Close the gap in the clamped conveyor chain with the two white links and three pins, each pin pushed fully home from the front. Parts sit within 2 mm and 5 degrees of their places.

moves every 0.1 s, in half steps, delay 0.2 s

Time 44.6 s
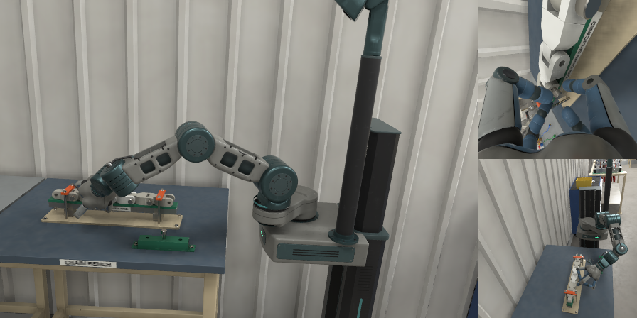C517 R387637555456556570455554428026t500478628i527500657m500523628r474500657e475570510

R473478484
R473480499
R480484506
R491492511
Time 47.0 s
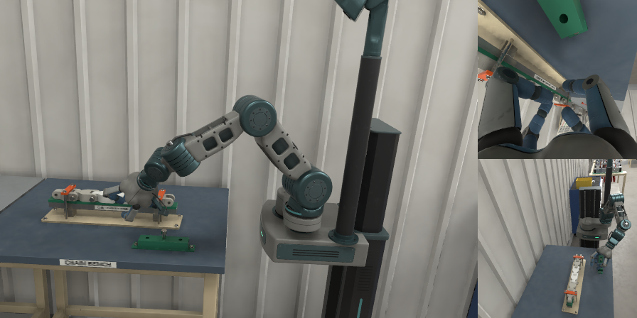C517 R429630531448571547415454474026t500478628i526500657m500523628r474500657e520546506

R586512474457534536500
R583520476458534535500
R576528476460534534500
R557538484469526525500
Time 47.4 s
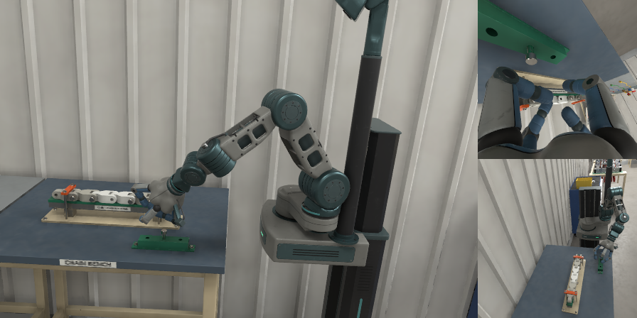C517 R444632526441570540426433507026t500478628i526500657m500523628r474500657e538542508

R533548492481518518500
R512548499491510508500
R500538500
R497520502
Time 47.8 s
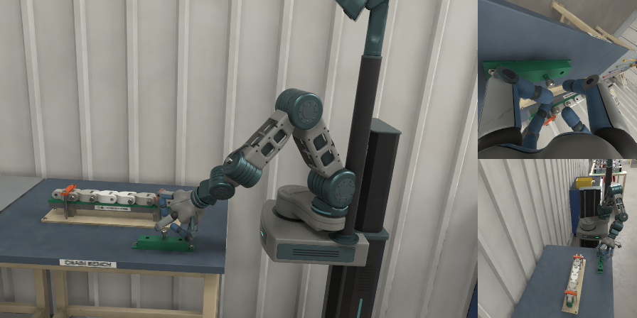C517 R454640523435567537442426532026t500478628i526500657m500523628r474500657e540544506

hold
R500500500
R500500500
hold
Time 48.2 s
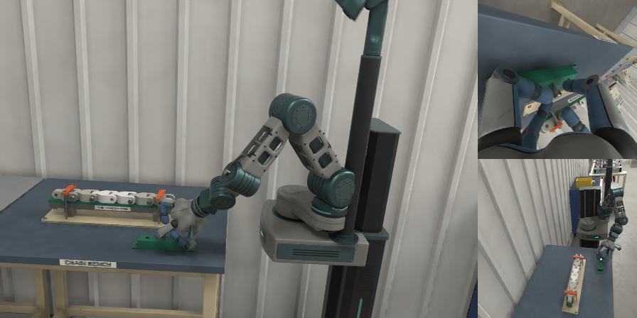C517 R454644523436567537442426533026t500478628i526500657m500523628r474500657e538546505

Ri493500501r507500501
Ri491500499r509500499
Ri490500498r510500498
Ri488500496r512500496
Ri489500496r512500496
Ri489500496r512500495
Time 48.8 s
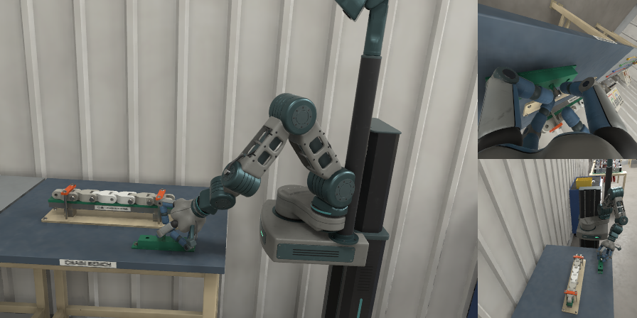C517 R454644523436567537442426533026t500478628i518500656m500523628r482500656e538546505

Ri488500495r513500494
Rr512500494
Ri488500494
hold
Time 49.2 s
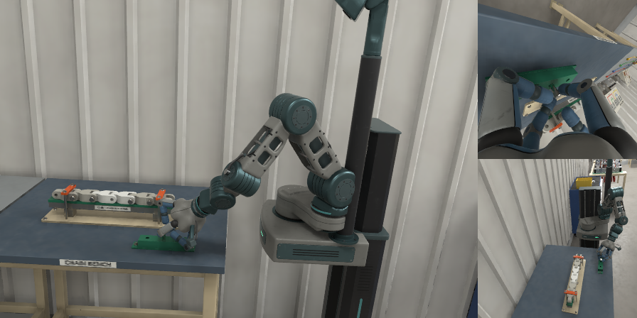C517 R454644523436567537442426533026t500478628i516500657m500523628r485500656e538546505

hold
R500480500
R498458501
R495446503502496496500
R487448506508492490500
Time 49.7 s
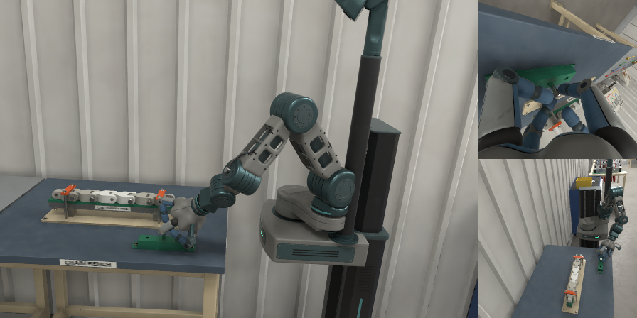C517 R454640523436567537442426533026t500478628i516500657m500523628r485500656e540544507

R471458510518482481500
R455472515531470470500e477500505
R443486523538464463500
R442496524540462459500
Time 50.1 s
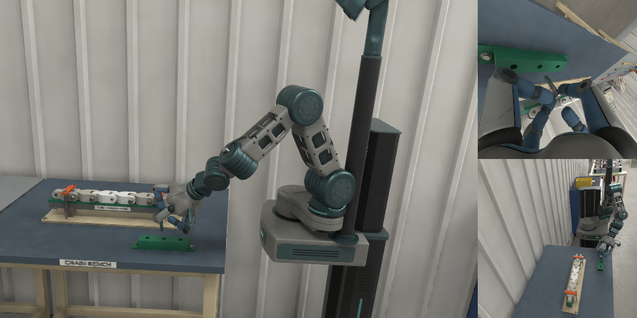C517 R449631525440570538429431516026t500478628i516500657m500523628r485500656e540541509

R439502524540460459500
R439506524540460459500
R442508524540460459500
R441508523541460461500
